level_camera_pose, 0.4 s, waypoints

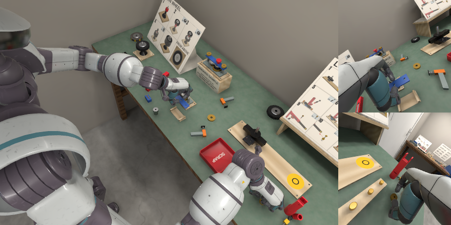R 369 985 298, 0 100 -1, 77 0 -64, 13, tips 24 35 133, 26 82 135, 9 54 93. L 55 905 757, 12 99 4, -81 12 -57, 9, tips 24 -36 134, 26 -76 136, 9 -56 79. Base. Camera 1855, 0 80 60, 100 0 0
R592746324500600499577500436013t500500500i500500500m500500500 L514726439512599504419512443009t500500500i500500500m500500500 B500500500

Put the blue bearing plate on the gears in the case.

R592746325500600499577499437013 L518726459503600501418503443000t502484493i503514493
